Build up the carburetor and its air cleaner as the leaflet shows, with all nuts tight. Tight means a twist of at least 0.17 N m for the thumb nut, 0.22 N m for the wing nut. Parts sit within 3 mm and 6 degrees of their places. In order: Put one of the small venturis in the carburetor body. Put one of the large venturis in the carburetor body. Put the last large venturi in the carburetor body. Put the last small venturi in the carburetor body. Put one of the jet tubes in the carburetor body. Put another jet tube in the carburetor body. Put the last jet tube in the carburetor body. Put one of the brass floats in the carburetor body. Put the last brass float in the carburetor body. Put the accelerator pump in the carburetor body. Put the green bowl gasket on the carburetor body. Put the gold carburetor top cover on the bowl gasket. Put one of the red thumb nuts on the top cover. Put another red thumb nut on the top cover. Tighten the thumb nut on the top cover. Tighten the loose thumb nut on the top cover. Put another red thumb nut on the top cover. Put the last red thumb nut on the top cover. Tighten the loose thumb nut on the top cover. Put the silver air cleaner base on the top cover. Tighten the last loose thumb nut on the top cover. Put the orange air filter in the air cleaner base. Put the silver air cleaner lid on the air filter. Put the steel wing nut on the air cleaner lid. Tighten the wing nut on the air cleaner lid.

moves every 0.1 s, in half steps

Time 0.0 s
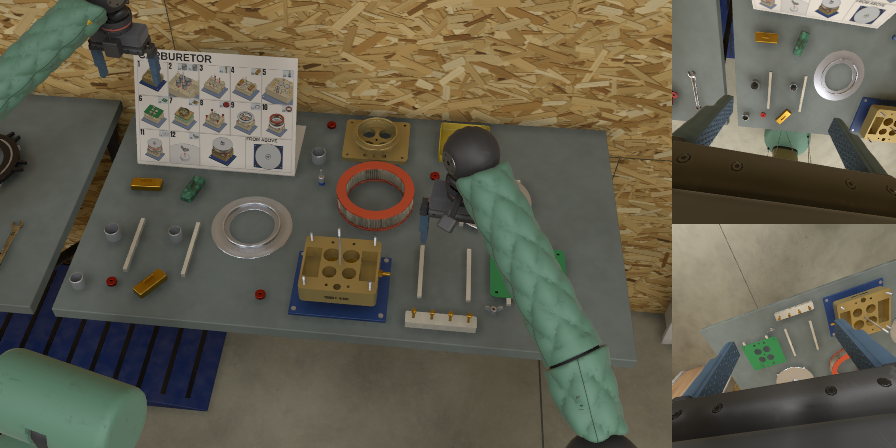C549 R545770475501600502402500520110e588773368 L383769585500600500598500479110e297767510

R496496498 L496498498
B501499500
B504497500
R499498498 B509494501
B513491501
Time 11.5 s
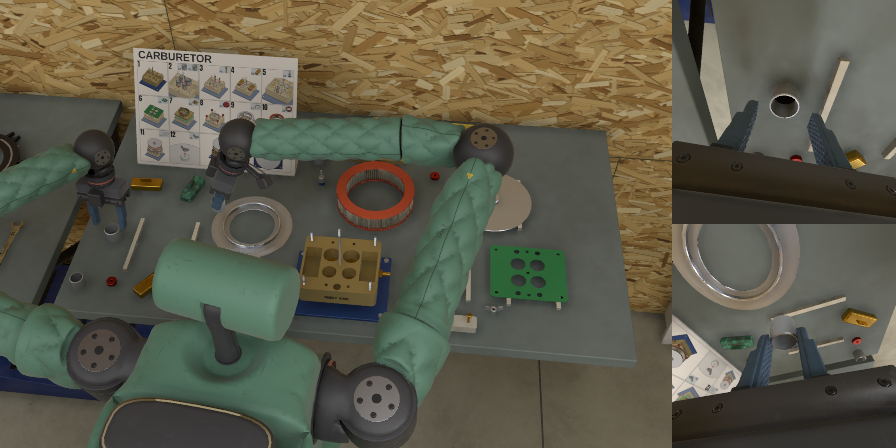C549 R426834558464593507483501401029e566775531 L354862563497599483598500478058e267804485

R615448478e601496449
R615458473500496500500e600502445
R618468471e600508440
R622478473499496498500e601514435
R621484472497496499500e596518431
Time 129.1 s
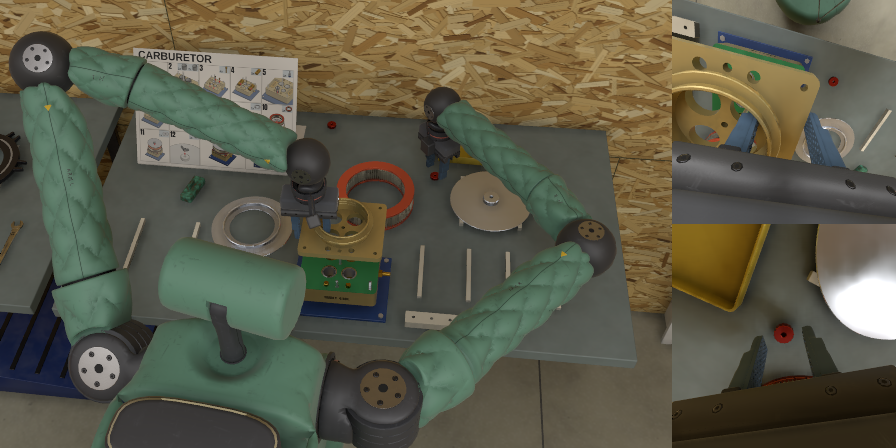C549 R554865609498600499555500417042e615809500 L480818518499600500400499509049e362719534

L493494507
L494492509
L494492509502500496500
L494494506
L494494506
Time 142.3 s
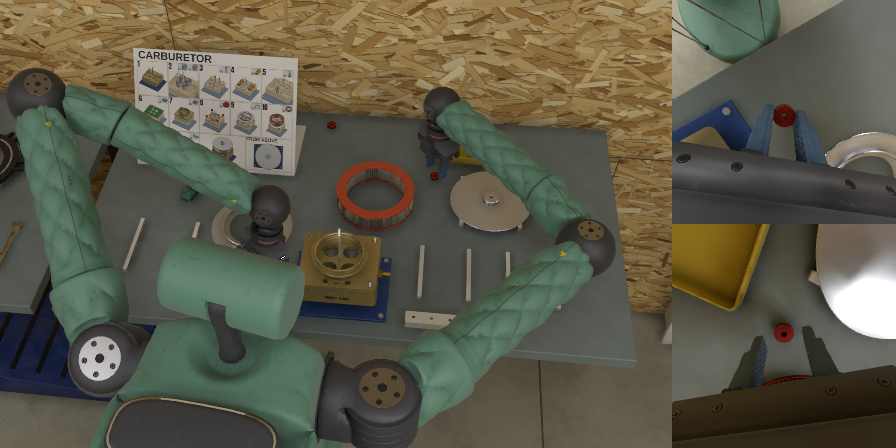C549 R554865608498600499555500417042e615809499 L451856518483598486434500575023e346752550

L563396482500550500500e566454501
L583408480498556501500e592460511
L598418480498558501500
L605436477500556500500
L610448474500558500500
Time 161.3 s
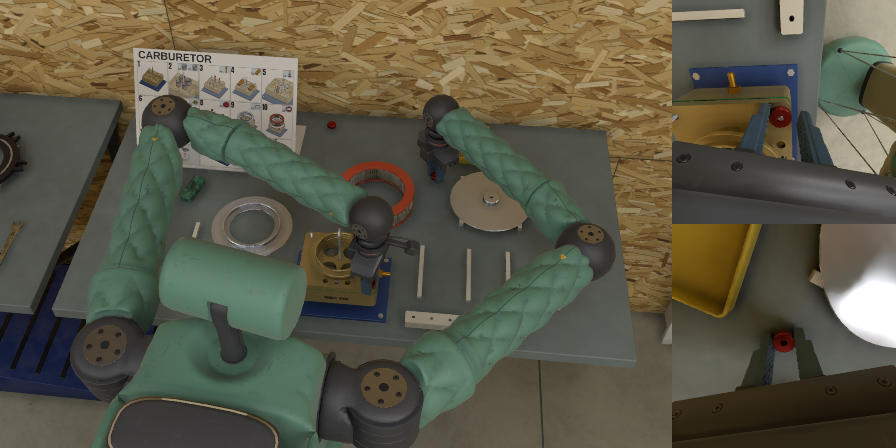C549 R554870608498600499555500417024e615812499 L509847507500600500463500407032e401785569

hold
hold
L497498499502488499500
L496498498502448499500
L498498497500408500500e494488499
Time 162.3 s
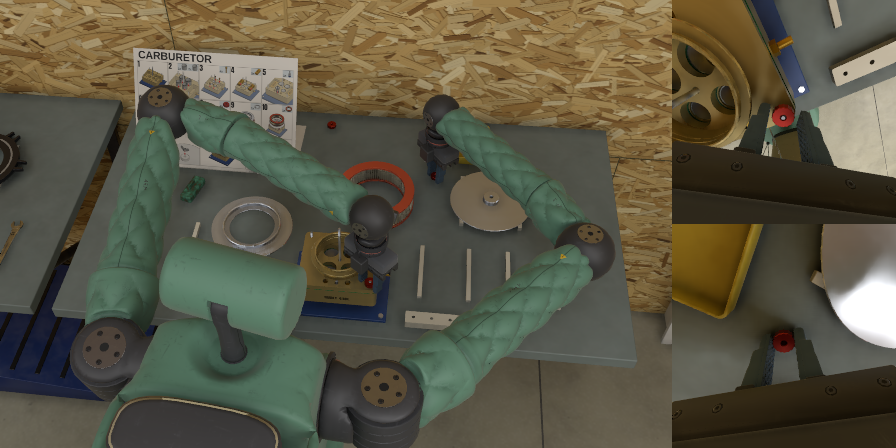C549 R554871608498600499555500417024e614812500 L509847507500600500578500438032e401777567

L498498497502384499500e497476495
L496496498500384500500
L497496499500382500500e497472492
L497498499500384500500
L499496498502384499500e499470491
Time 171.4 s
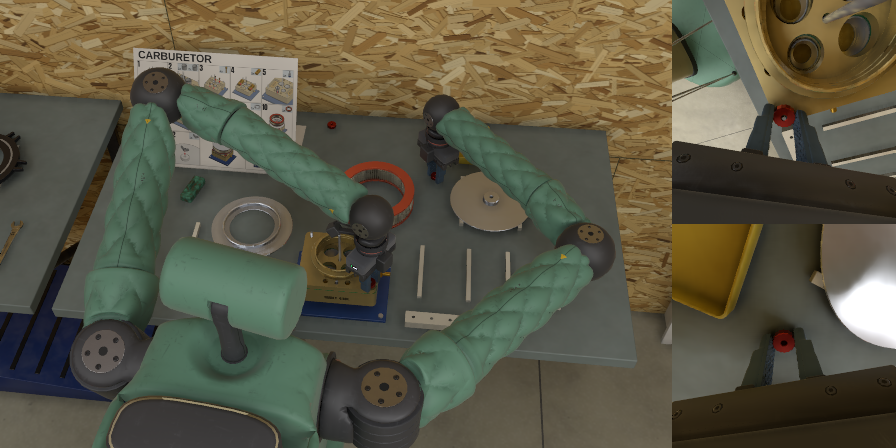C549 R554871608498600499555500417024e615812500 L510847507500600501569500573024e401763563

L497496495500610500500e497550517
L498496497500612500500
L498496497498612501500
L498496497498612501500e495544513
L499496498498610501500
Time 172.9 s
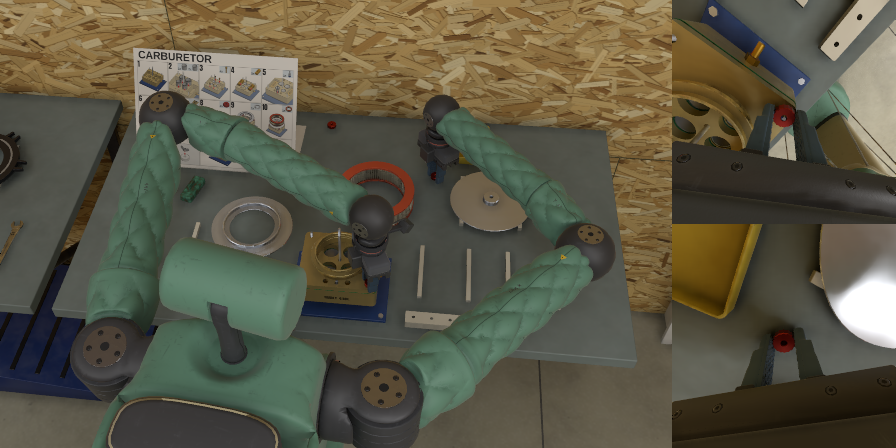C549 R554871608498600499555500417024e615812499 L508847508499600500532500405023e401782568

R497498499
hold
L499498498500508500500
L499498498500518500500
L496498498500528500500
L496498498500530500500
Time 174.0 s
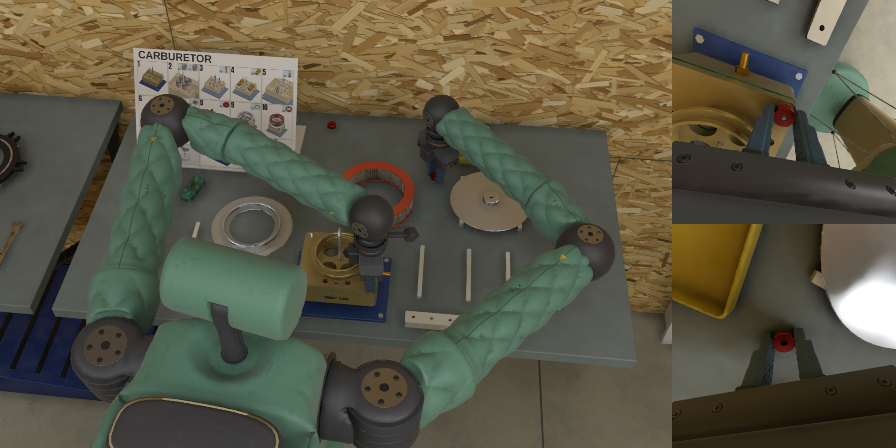C549 R554871608498600498555500417024e614812500 L508847508499600500502500400023e401785569

L499496498500502500514
L499496498500502500509
hold
L498498497
hold
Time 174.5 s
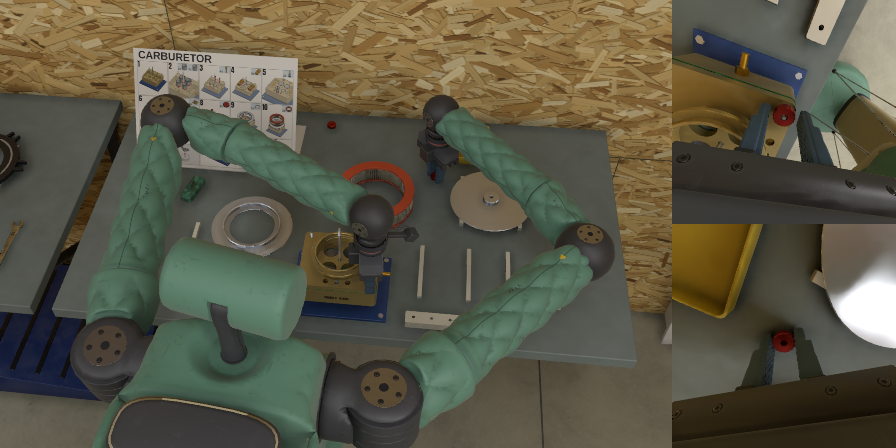C549 R554871608498600499555500417024e614812500 L508847508499600500501500400032e401785569

R498486494 L499484498
R497474488500498500500 L499464498e498486497
R488454472500496500500 L494450499500496500500e489472495
R476436454500492500500 L486446500501490502500e481472496
R465420434500488500500 L458452502501476502500
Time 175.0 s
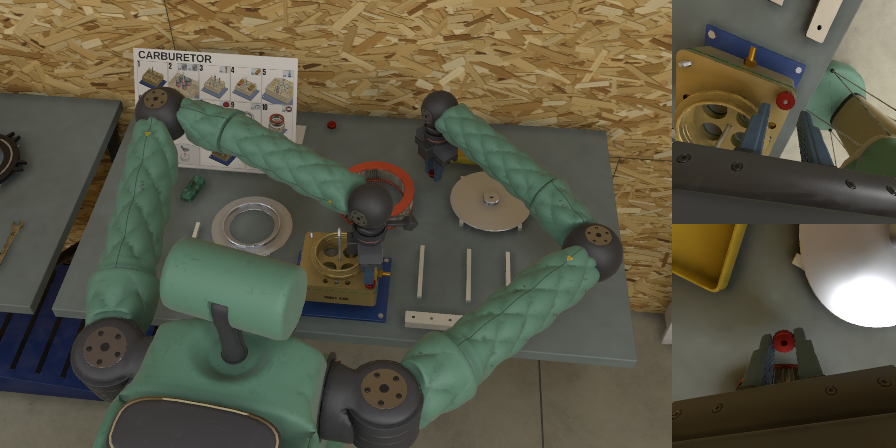C549 R551861601498600499559500419024e617809497 L507837508499600500506500400032e399779568

R457410423500486500500 L427464506501462504500
R446418413499486498500e514472481 L396478510497450507500e399488493
R437430410497484499500e510474486 L377486511496442508500e376488487
R433448400497484499500e512484485 L365492514496438508500e356492479
R433464390498486501500e514494481 L363500518496436508500e348506472
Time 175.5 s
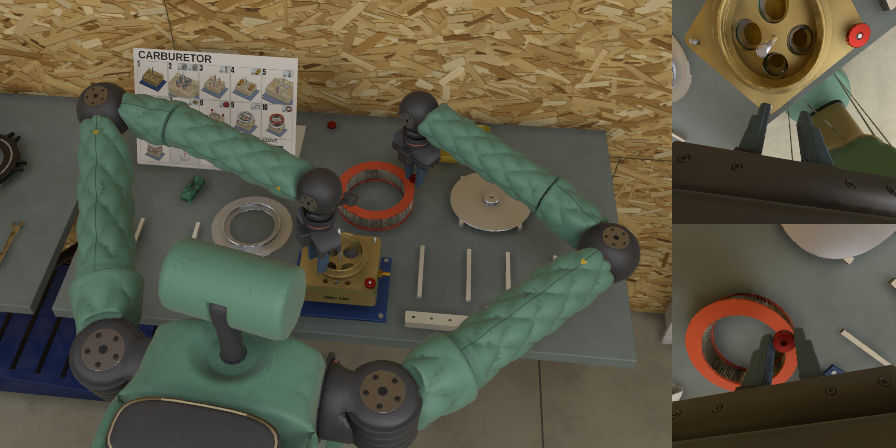C549 R536843578499600499569500428024e622801490 L477833512494600496552499415032e371773565

R437478388498486501500e512498482 L365504521496436508500e345516462
R439484392498484501500e508498487 L368510522494436509500e342522455
R438484394498484501500e504498492 L370510522493438507500e341528443
R438482390498486501500e502496496 L370508525492436506510e335532428
R442486397497488499500e500498500 L370514525492436506500e339538415
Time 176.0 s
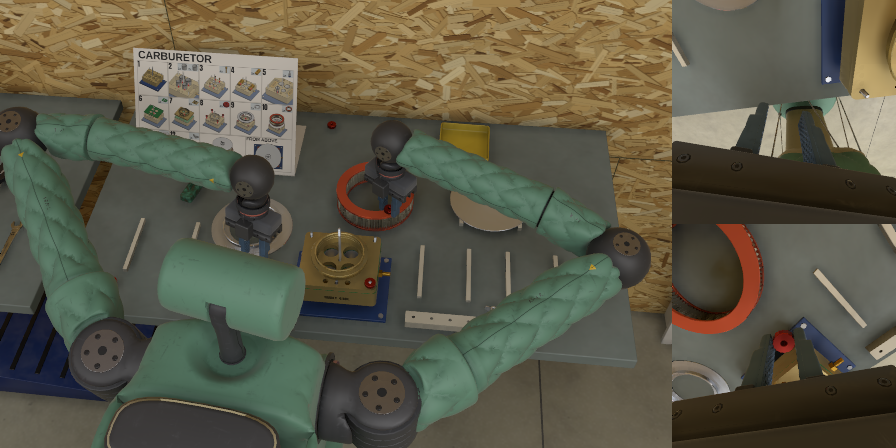C549 R521839550499600499578500437024e625798485 L444836518494599486591499458042e329777551

R449490406497488499500e496500505 L373520523491438504500e347546405
R460494426498490501500e496502508 L377526525492438503500e352554395
R470498445498492501500e497502507 L378530527492438503500e362556385
R484506465 L374532524494456502500e377558378
R492512481 L371530519e392554375
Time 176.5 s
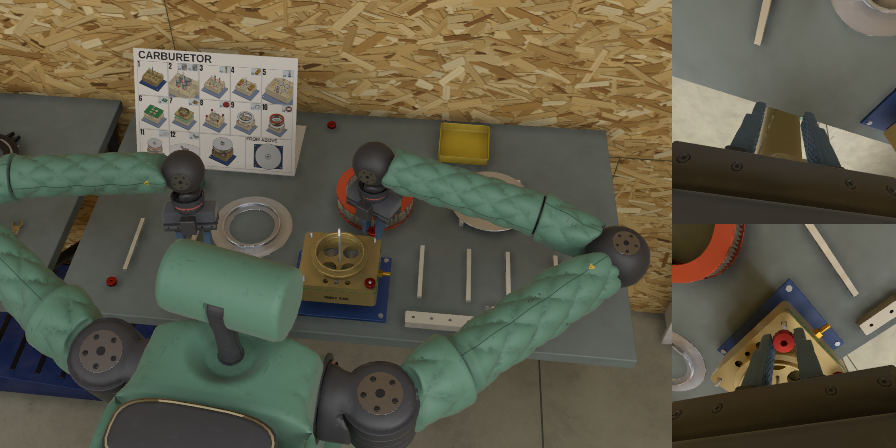C549 R513839536499600498582500443024e625798485 L411844525502597478600499505042e290790522

R499512491 L369532513e405556373
L371530512501500502500e420550373
L372532507e430544371
L376532502
R502498499 L385534501
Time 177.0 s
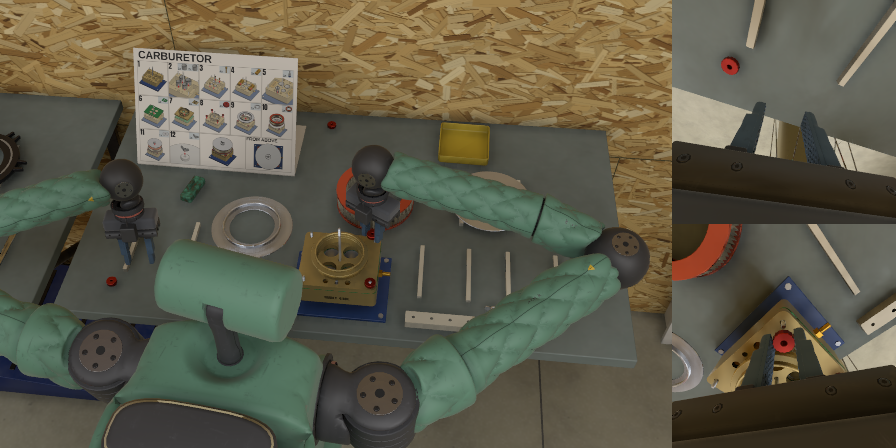C549 R512841535499600498582500443024e625798485 L378853527502597478600499506042e267803485

L393540502
L413540503
L435540503
L462534501
L483530500
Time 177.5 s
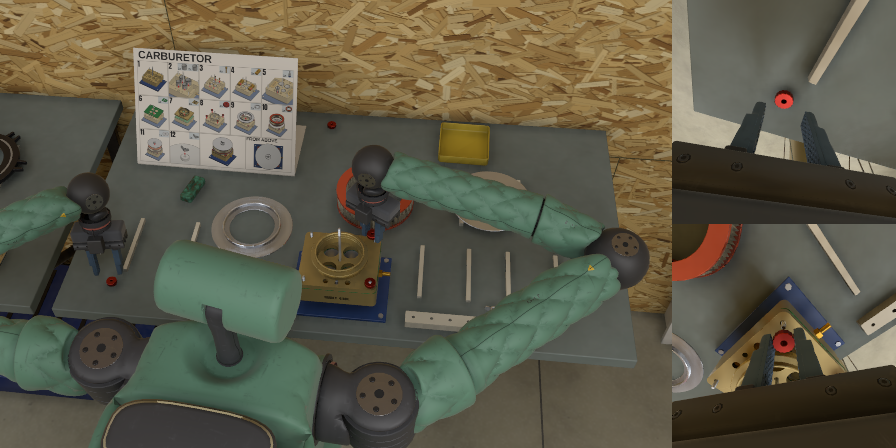C549 R513841535499600498582500443024e625799485 L360863528502597478600499505042e260809464

L497516499
L502504499
hold
hold
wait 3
R505500497 L506496501
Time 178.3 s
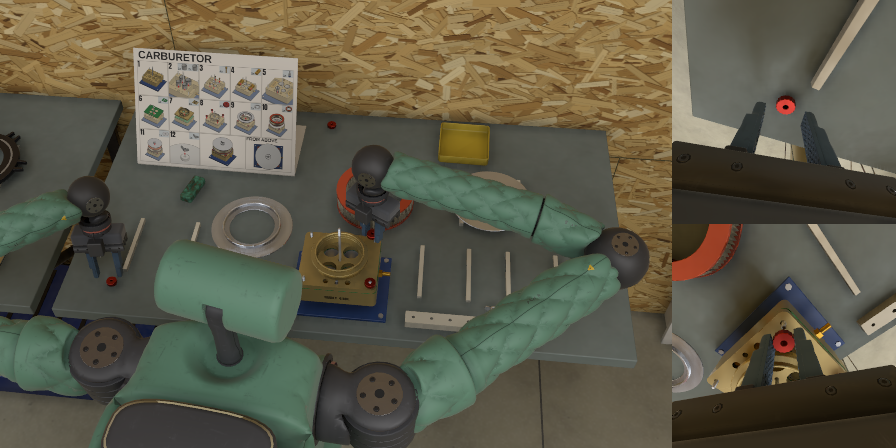C549 R512841535499600498582500443024e625799485 L359865528501598478600500505042e260809463

hold
hold
L501498497
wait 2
R504498499
R504500502
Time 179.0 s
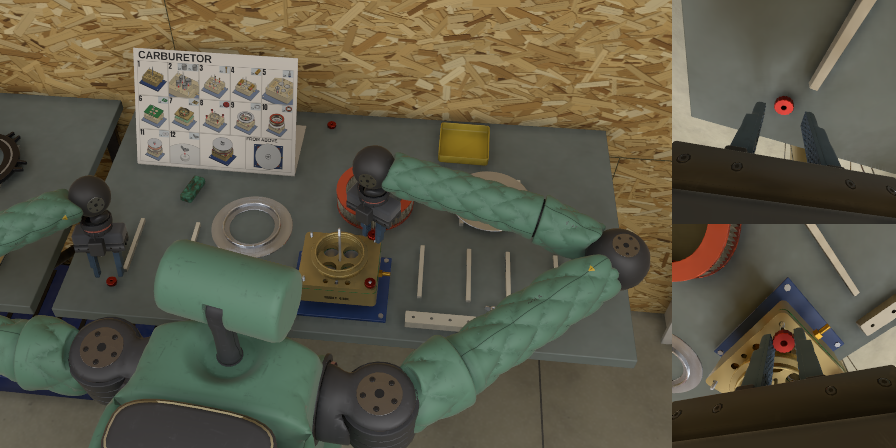C549 R513841535499600498582500443024e625799484 L360865528501598478600500505042e260809464

R504502502
R504502502
R504504502
R502506499
R502508496
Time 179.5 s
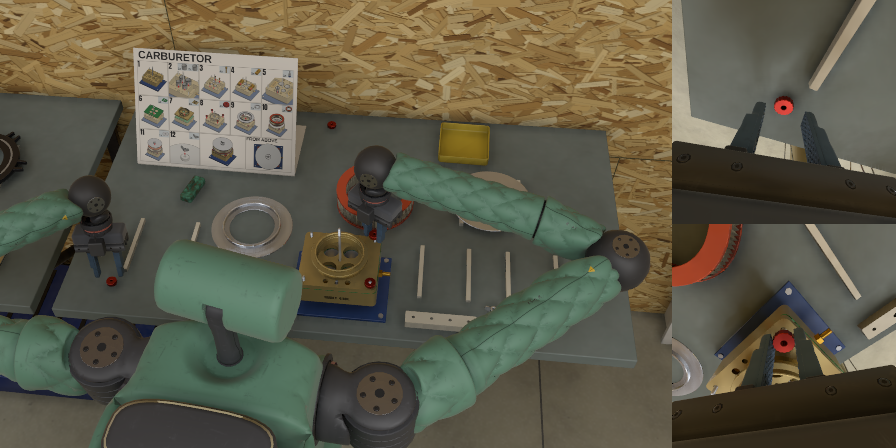C549 R514842537499600498582500443024e626800484 L360865528501598478600500505042e260809464

R502508496
R502512496500500500500
R502516496
R501520497
R501522497
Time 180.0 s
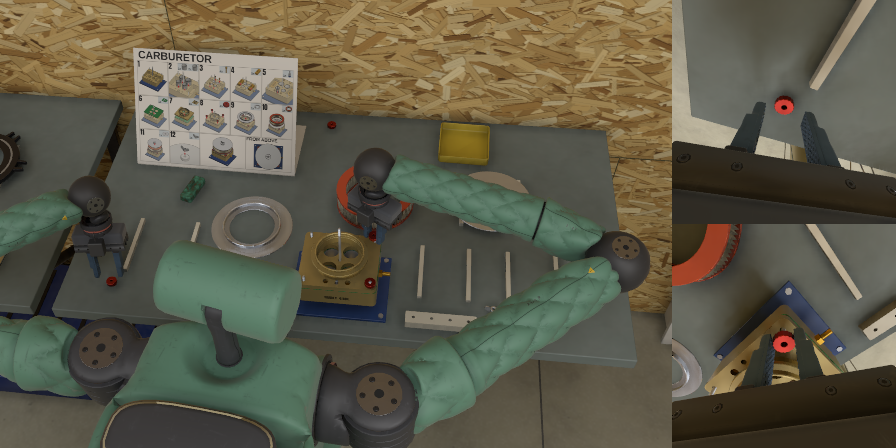C549 R513843536499600498582500443024e626800484 L360865528501598478600500505042e260809464

R502518499
R502498499
R503496501
hold
hold
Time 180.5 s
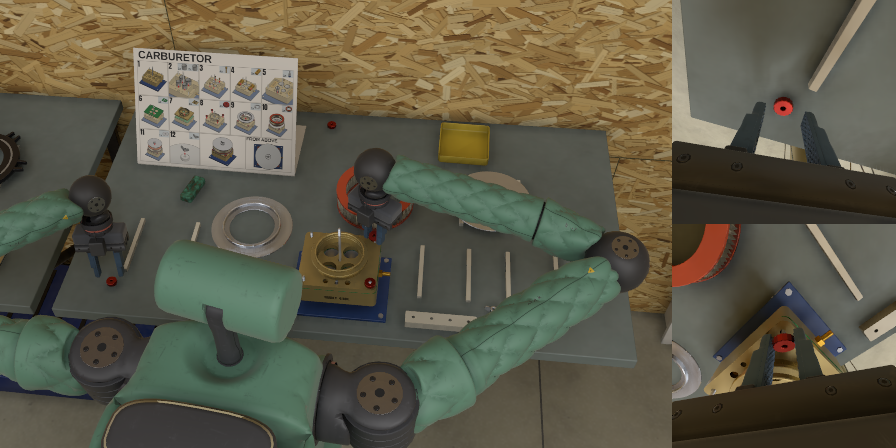C549 R514844536499600498582500443023e626801484 L360865529501597478600500505042e260809464

hold
hold
hold
R502502499
R501504497
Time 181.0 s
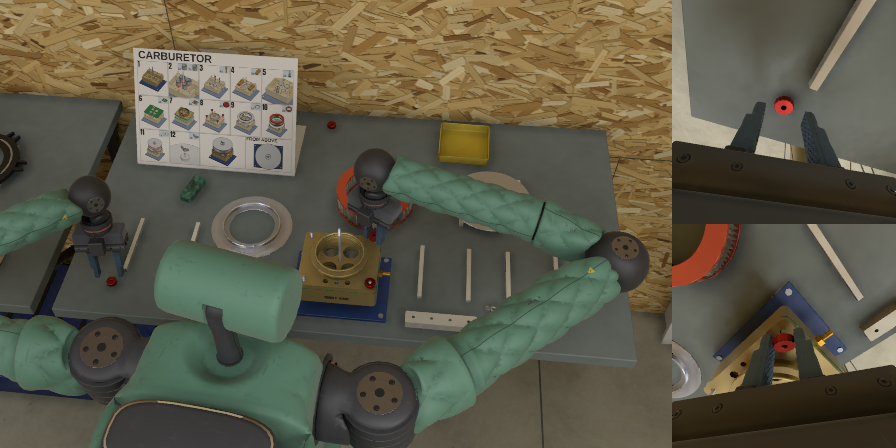C549 R514844536499600498582500443023e626801484 L360865528501598478600500505042e260809464

R501506497
R501508497
hold
hold
hold
R501504497
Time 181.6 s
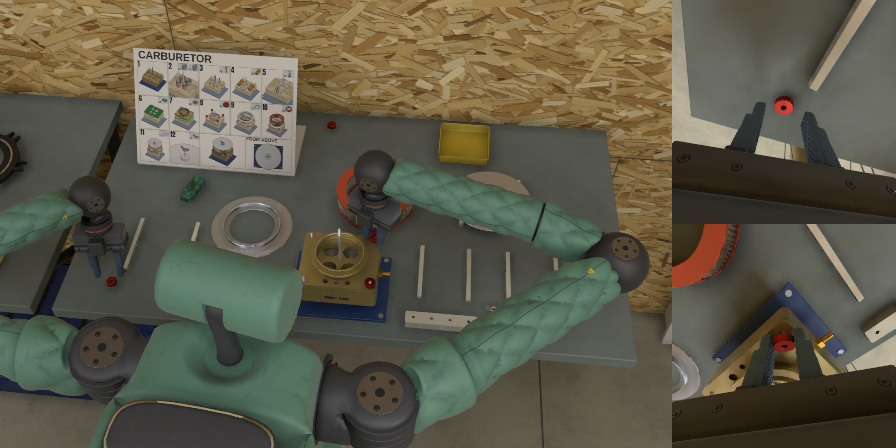C549 R514845536499600498582500443023e626801484 L360865528501598478600500505042e260809464

R501504497501506502500
R501504497501542502500
R501504497501582502500e497496502
R499504498498604501500
R499502498498606501500
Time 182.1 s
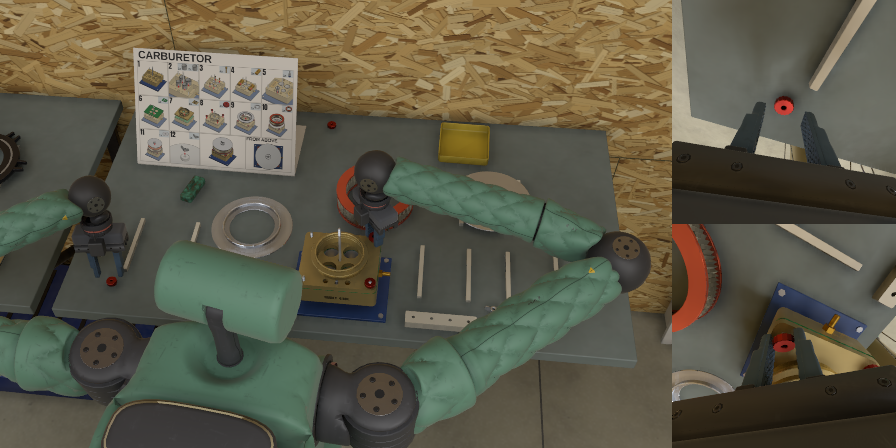C549 R513845536498600500546501411023e626800484 L360865528501597478600500505042e260810464

R501502497500606500500
R499502496500608500500e496492505
R499502496500610500500
R501502494500608500500
R500502493498606501500e499498503
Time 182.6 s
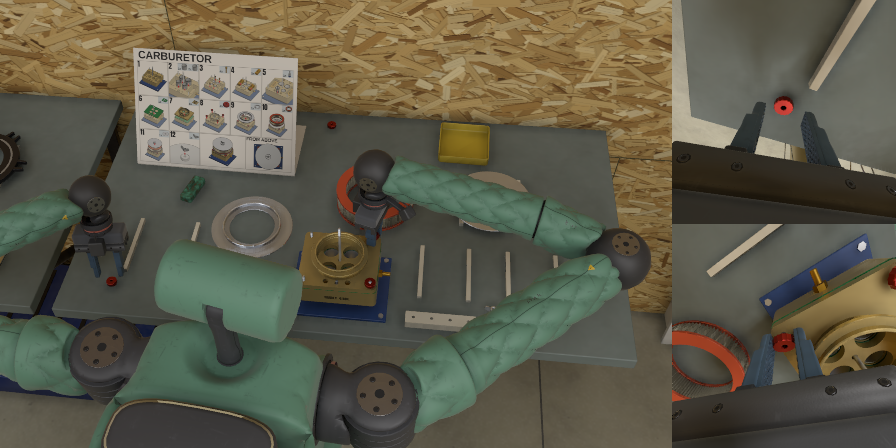C549 R511845537499600502463501407023e625798484 L360865529501598478600500505042e260809464

R500502493498608501500
R500502493498608501500
R499502491498606501500e498496504
R499502491498606501500e497488502
R498502489498610501500
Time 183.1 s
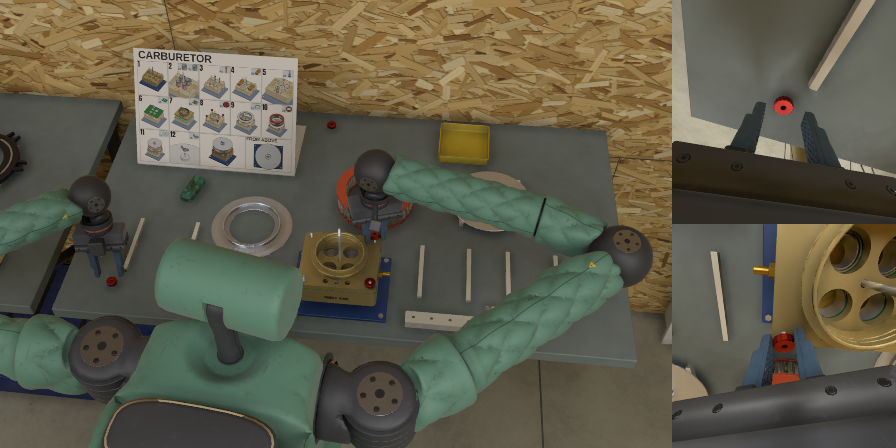C549 R511845539501600503401501487023e626795484 L360865529501598478600500505042e260809464

R496502491498608501500
R496502491497608502500
R496502491498606504500e498498504
R497502492499608503500e498490501
R497502492499608503500e497492502
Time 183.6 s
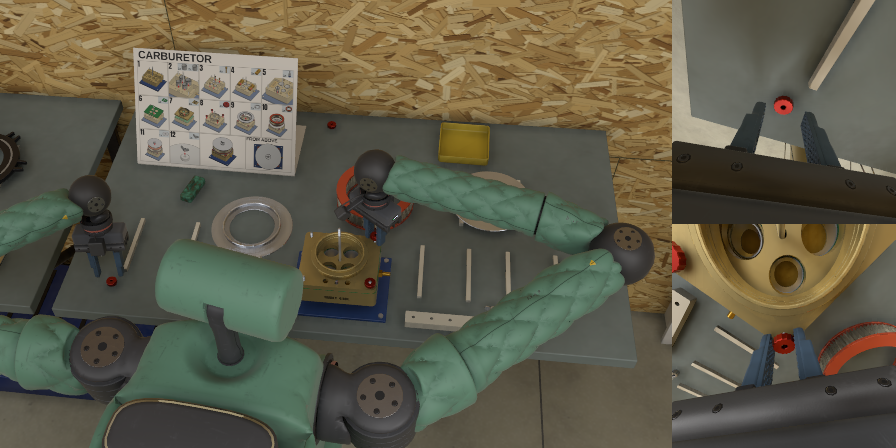C549 R512845541503600502433501574023e625793483 L360865529501598478600500505042e260809464

R496502493499608503500e498500504
R496500493499608503500e498498504
R497500495499600503515e497492502
R497498495499564503509
R497498495499526503500
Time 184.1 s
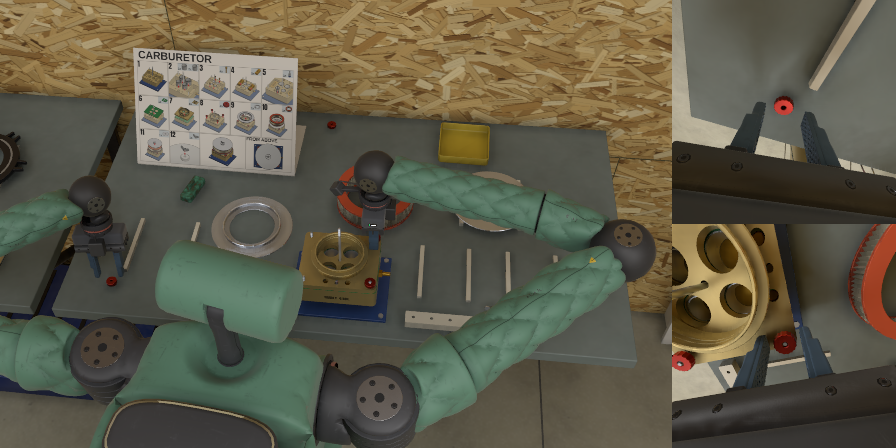C549 R513846540503600500511500599038e625791483 L360865528501597478600500505042e260810464

hold
R503500498498492501500
R503498498500454500500
R502498499500412500500
R501498497500390500500e498516508
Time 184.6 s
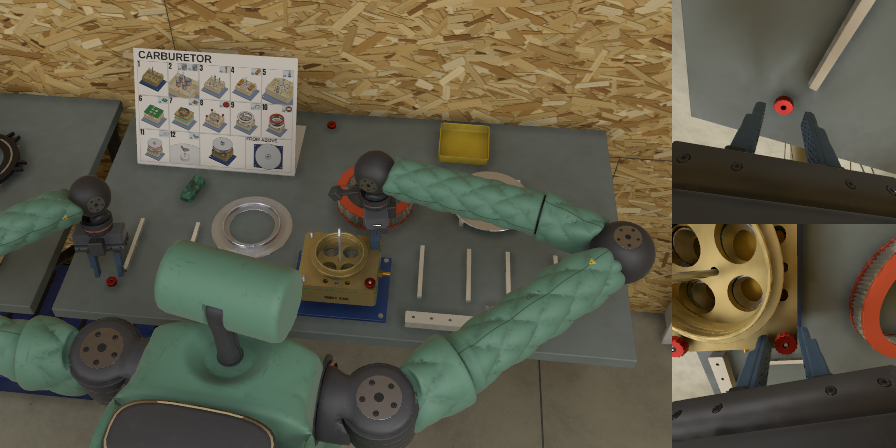C549 R512846540503600500481501598032e625792483 L360865528501598478600500505042e260810464

R501498497500386500500
R501498497500382500500e497510507
R501498497500384500500
R501496497500382500500
R501496497500382500500e499512506
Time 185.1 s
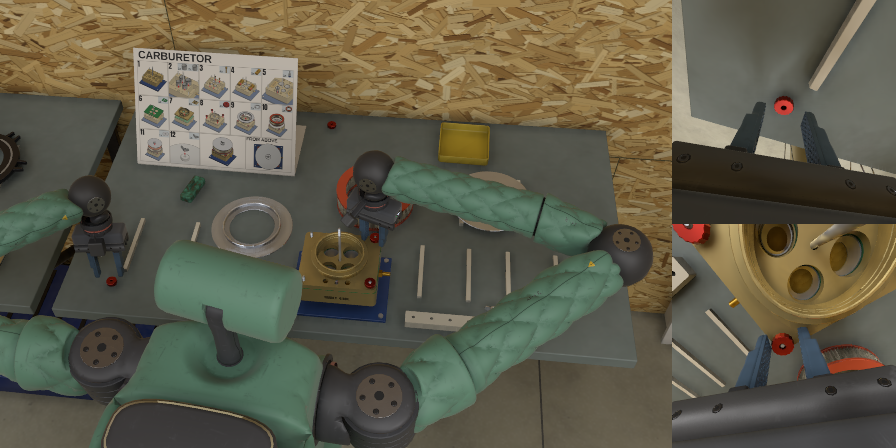C549 R510846540502600502410501543032e625795484 L360865528501597478600500505042e260809464

R503500498500384500500
R503500498500384500500e496508505
R502498499500386500500
R500496500500382500500
R501496497500384500500e499514506
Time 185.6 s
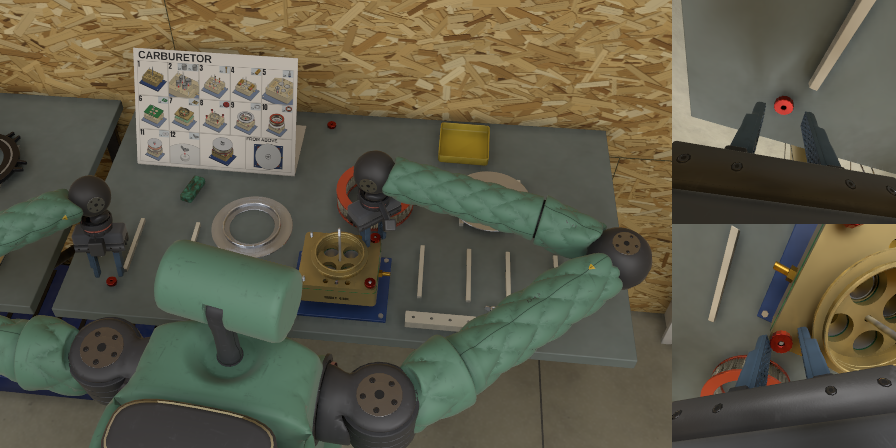C549 R510845538499600502418501443032e626798484 L360865528501598478600500505042e260809464

R502498496500384500500
R502498496500384500500e498508504
R502500496500386500500
R502496499500384500500
R502496499500384500500e494508506
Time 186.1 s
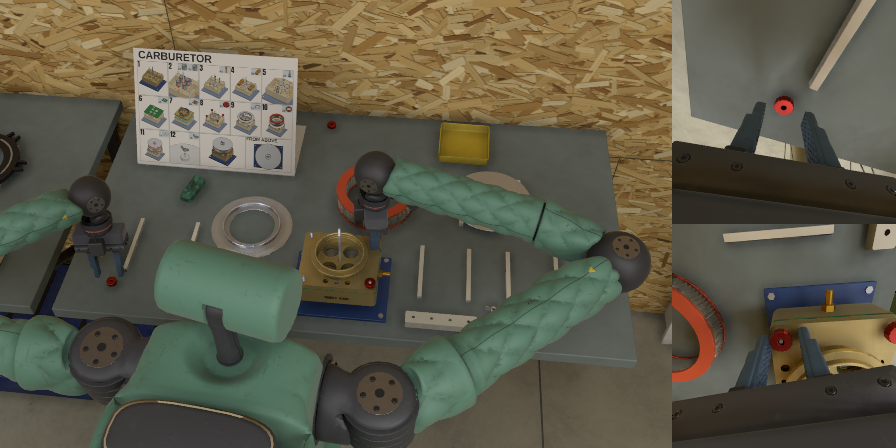C549 R512845536498600500518500402032e626800484 L360865528501598478600500505042e260809464

R501498497500384500500 Le502500511
R501498497500386500500
R501494497501384502500
R501500497501386502500
R502498499500384500500e499514506
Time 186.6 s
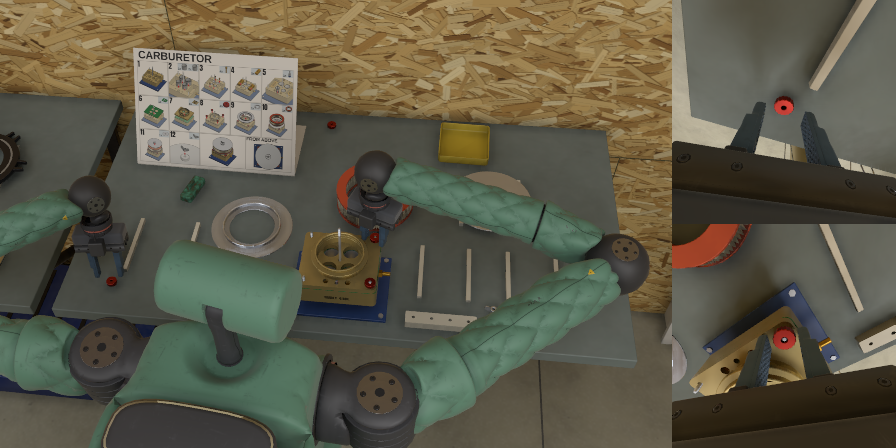C549 R514845537499600498594501465032e626803484 L360865528501597478600500505042e260809464

R502496499500382500500
R502498499500382500500e496506505
R501500497500384500500 Le502502511
R501498497500384500500
R501494497501394502500
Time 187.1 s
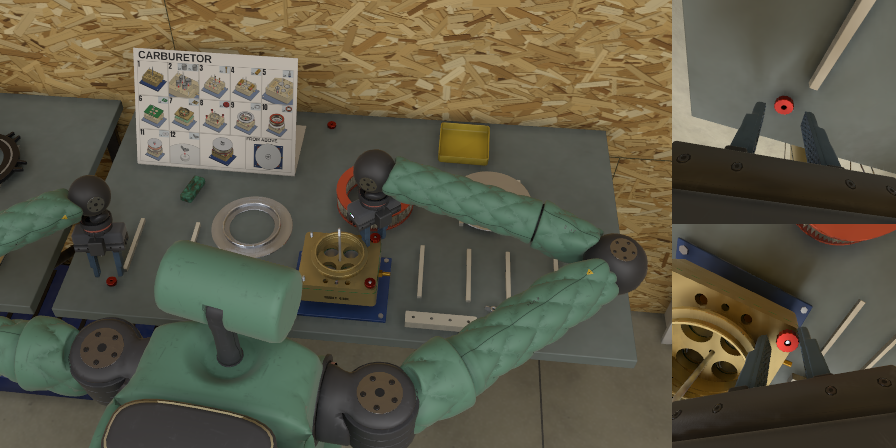C549 R514845539502600498576500565032e625803485 L360865529501598478600500505042e260809464

R502504496501432502500
hold
R502496499500496500500
hold
R501496497500500500468
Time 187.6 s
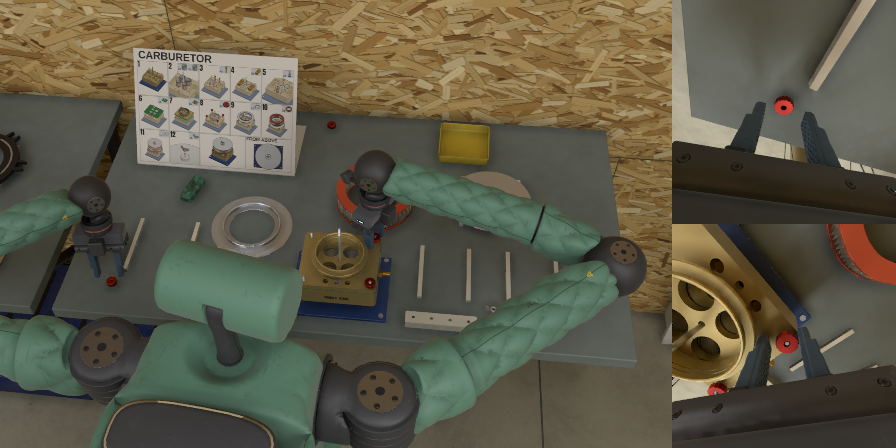C549 R514845540502600498553501585032e625805485 L360865528501597478600500505042e260809464

hold
hold
hold
R497498492500508500500
R497498492500546500500
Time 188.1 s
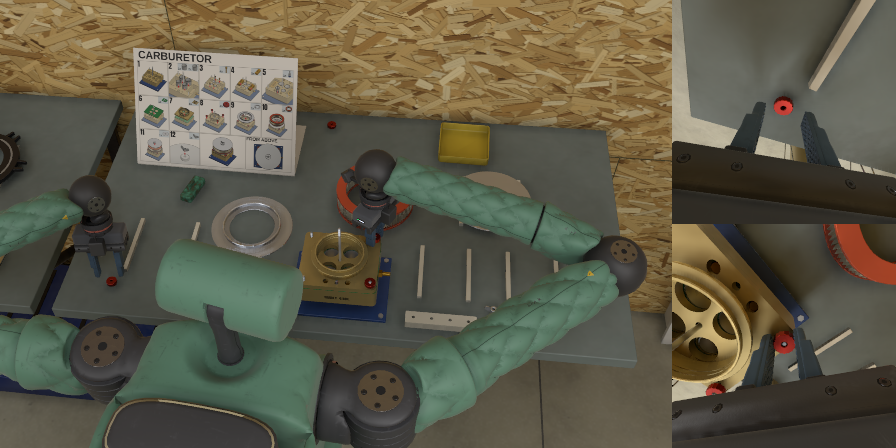C549 R514845540502600499554500584023e625805485 L360865529501597478600500505042e260809464

R497498492498588501500
R497498492498610501500e499498503
R497498492498616501500e499496503
R496498491499618503500e498494501 Le502500513
R496500491499618503500e500496500
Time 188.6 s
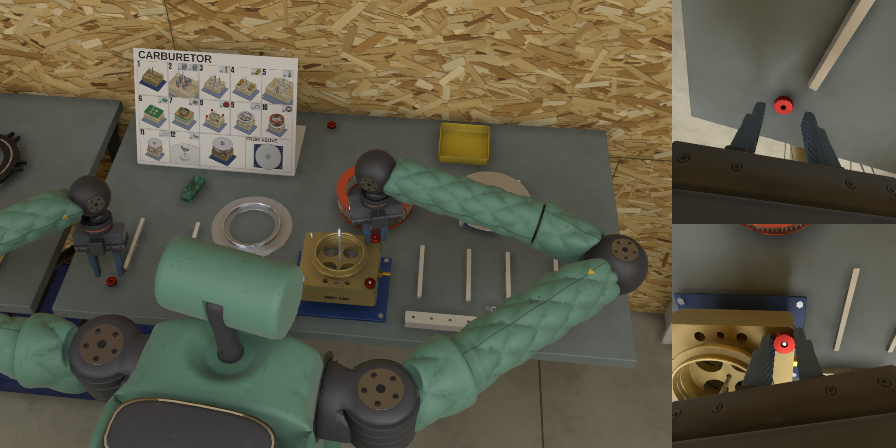C549 R515845539501600498599500517023e626803485 L360865529501597478600500505042e260808464

R496500491498614501500e499500503
R496500491498618501500e498496504
R494500492499616503500e499498503
R494500492499616503500e498496504 Le502500513
R494500492499616503500e498498504
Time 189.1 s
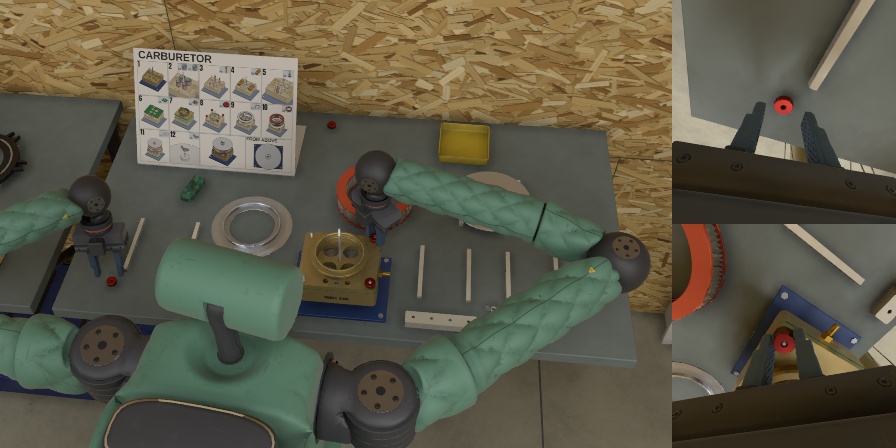C549 R514845537499600500557500418023e626800484 L360865528501598478600500505042e260809464

R496500493498618504500e498496501
R496500493499616503500
R496500493499618503500
R496500493499618503500
R496500493499616503500e497492502
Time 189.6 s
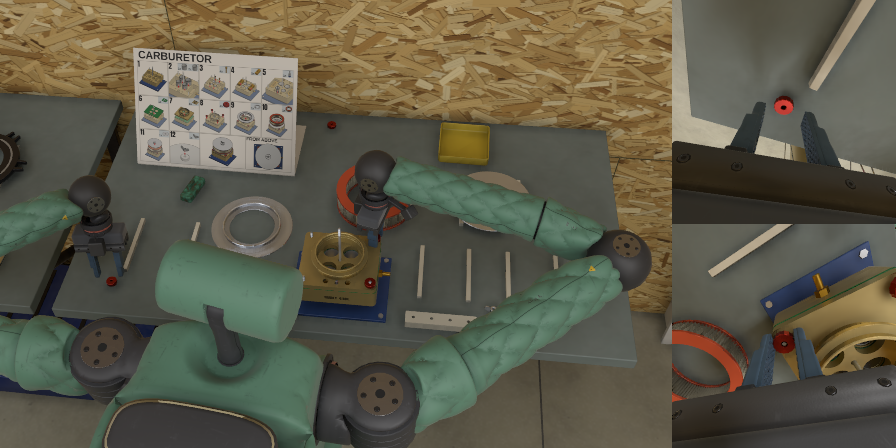C549 R512845537499600501456501410023e626799484 L360865528501598478600500505042e260809464

R497500495501616502500
R497500495501618502500
R497500495501618502500e499498503
R497500495501616502500
R497500495501616502500e498494504
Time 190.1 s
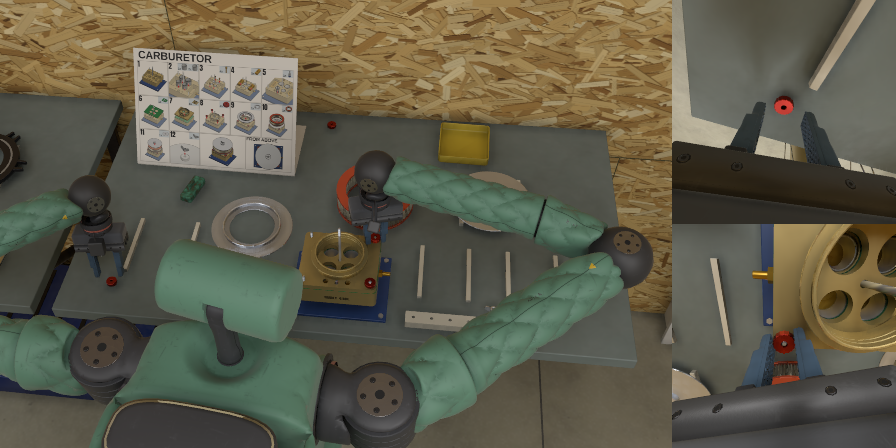C549 R511846539501600502400501492023e626796484 L360865528501598478600500505042e260809464

R498498497501616502500
R498498497499618503500e497492502
R499498496499618503500
R499498496501616502500e498492501
R498498494500618500500
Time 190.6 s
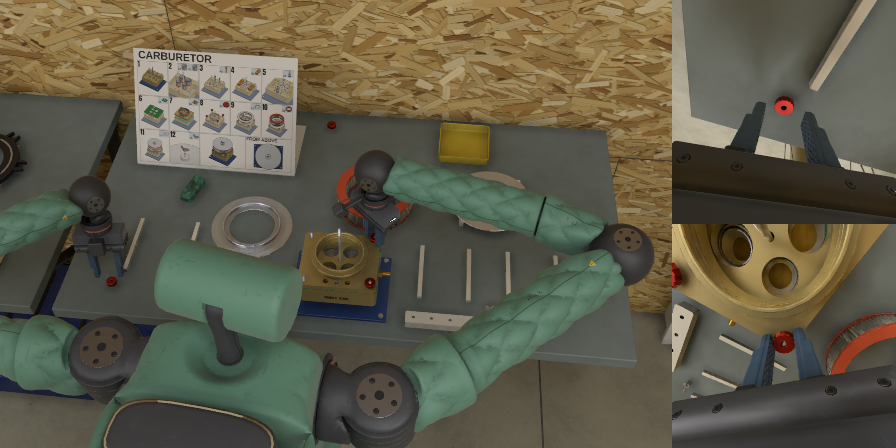C549 R512846540503600501443501582023e626794483 L360865528501597478600500505042e260809464

R498498494500616500500e495486503
R498498494501610502514
R498498494500570500509
R498498494500530500500
hold
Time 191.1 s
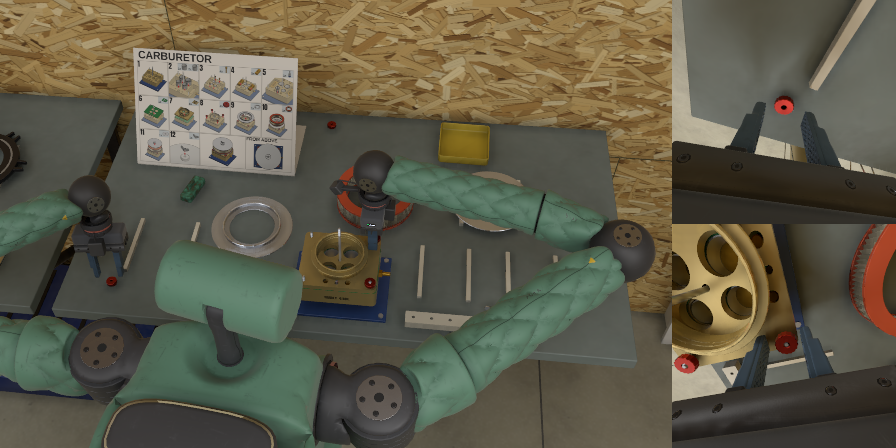C549 R513845540503600499512500599032e625791483 L360865528501598478600500505042e260810464

R503498498501494502500
R503498498500454500500
R503498498500412500500
R502498499500388500500e497510507
R502498499500386500500
